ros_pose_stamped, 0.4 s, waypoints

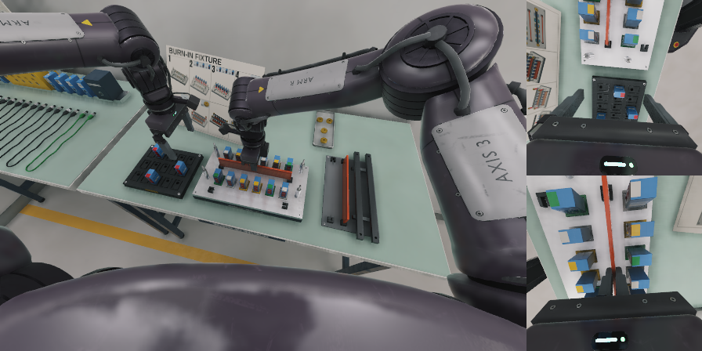R 497 62 82, 0 0 -100, 99 -17 0, 5. L 508 285 177, 0 -1 -100, -99 16 0, 110. Base. Camera 127 7 603, 54 4 -84, 7 -100 0
right_pose: {position: {x: 0.4971, y: 0.0616, z: 0.0820}, orientation: {x: 0.763, y: 0.646, z: 0.002, w: 0.000}}
right_gripper: {position: 0.0051}
left_pose: {position: {x: 0.5080, y: 0.2846, z: 0.1775}, orientation: {x: 0.648, y: -0.761, z: 0.001, w: 0.004}}
left_gripper: {position: 0.1097}
base: {forward: 0.0000, left: 0.0000, turn_left: 0.000}

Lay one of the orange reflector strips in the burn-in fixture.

right_pose: {position: {x: 0.4955, y: 0.0615, z: 0.0811}, orientation: {x: 0.768, y: 0.641, z: 0.005, w: 0.000}}
right_gripper: {position: 0.0001}
left_pose: {position: {x: 0.5080, y: 0.2845, z: 0.1775}, orientation: {x: 0.648, y: -0.761, z: 0.001, w: 0.004}}
